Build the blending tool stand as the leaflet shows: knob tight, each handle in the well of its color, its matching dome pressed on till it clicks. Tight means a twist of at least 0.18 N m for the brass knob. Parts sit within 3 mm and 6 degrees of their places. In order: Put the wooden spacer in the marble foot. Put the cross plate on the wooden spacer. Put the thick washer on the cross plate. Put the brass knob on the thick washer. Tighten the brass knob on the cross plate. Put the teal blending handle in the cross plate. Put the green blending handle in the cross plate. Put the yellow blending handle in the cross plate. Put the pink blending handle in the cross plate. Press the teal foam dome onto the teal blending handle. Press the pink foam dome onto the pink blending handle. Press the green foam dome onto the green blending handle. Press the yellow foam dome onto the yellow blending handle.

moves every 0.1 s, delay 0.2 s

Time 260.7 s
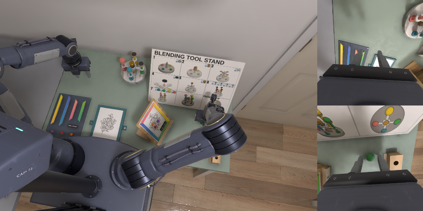C568 R561773331503599517598500482045e547650282 L412740376500600499600500501044e379632324

R499504499
R499502500
hold
R500500499
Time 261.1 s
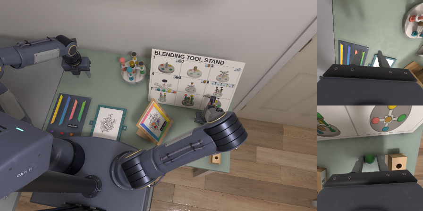C568 R561776331503599517598500483041e548651283 L412740376500600499600500501044e379632324

R499499499500500500492
R499499499
hold
R500499499500500500492
hold
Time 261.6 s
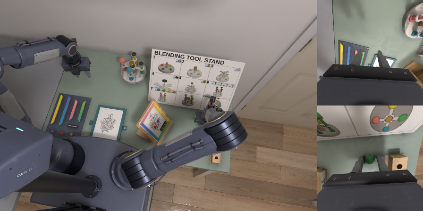C568 R561777331503599517598500483035e548651283 L412740376500600499600500501044e379632324

R499499499500500500492
hold
R499499499500500500492
hold
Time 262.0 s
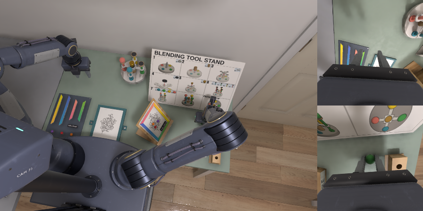C568 R561777331503599517598500483028e548651283 L412740376500600499600500501044e379632324

hold
R499496500
R499493500
R499487499
R499481498500501500500
R499472499500503499500
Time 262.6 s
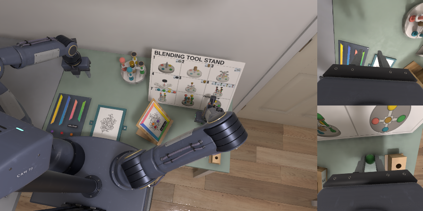C568 R561776331503599517598500483028e547651283 L412740376500600499600500501044e379632324

R499466499500505500500
R497458500500509500500
R496454500500512500500
R495449501500514500500
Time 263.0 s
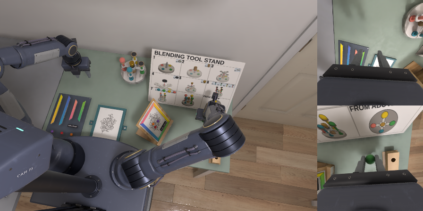C568 R561765331504599517598499478028e542644278 L412740376500600499600500501044e380632324

R495449502500515500500
R490451506500516500500
R484454509500516500500
R477462511500516500500
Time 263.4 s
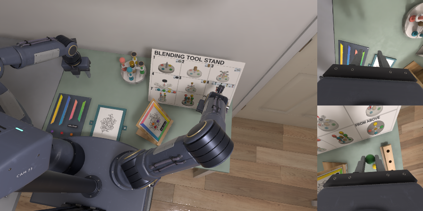C568 R559742331508598515590499457028e527631269 L412740376500600499600500501044e380632324

R471470513500517501500
R466480516500517501500
R462485519500516500500
R458490520500515500500
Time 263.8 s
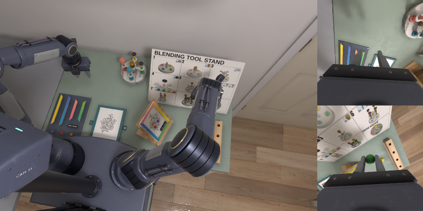C568 R549727336511599513577500436028e520628266 L412740376500600499600500501044e380632324

R454492521500515500500
R455493521500515500500e507505519
R454493522501515500500
R456494522501516501500
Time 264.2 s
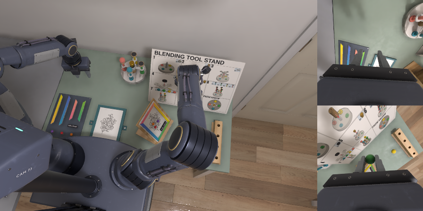C568 R533724344514599510563499423028e521629270 L412740376500600499600500501044e380632324

R454494523500517501500
R456495524500517500500
R457496525500517500500
R459497526500517500500
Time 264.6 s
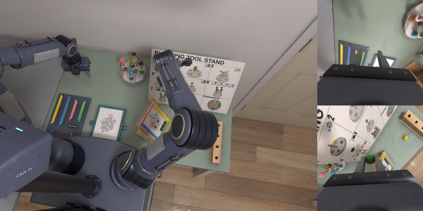C568 R512721356516599506541499409028e522632285 L412740376500600499600500501044e380632324

R460498527501517500500
R462500527501517500500
R464500526501517500500
R468501525500518500500e481515536
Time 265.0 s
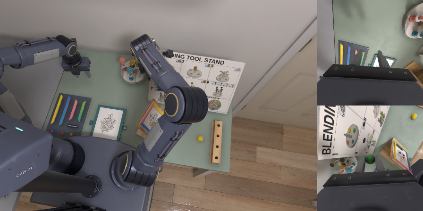C568 R495720367517598502517499401028e516636302 L412740376500600499600500501044e379632324

R471502525500517500500e481517534
R475504528501515500500
R480505531501513500500
R491508536501510500500
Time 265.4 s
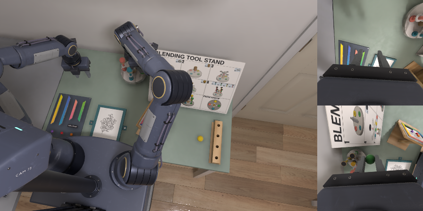C568 R483720377517598498494499400028e510641313 L412740376500600499600500501044e379632324

R501511538500507500500
R506517533500505500500
R506522525501504500500
R505525516
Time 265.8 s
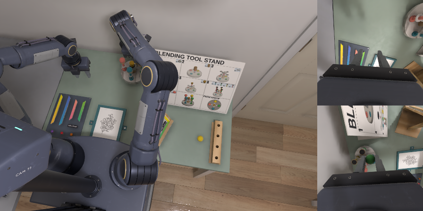C568 R479725394517598495478499402028e500653329 L412740376501600499600499501044e379632324

R504524508
R502523502
R501522500e504512507
R500521499
